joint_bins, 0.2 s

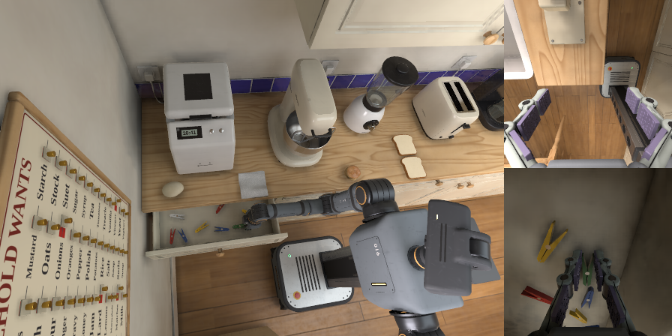R joints 0 9 104 9 -97 2, 451 -254 751, 13 0 -99, 0 100 0, 18. L joints 0 136 118 133 -70 20, 402 338 1118, 0 0 -100, 0 -100 0, 106. Torso joints 701. Camera 618 -13 2055, -16 -37 -91, -98 15 12

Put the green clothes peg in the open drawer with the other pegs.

128 128 127 128 130 128 40 128 128 128 128 128 128 255 128
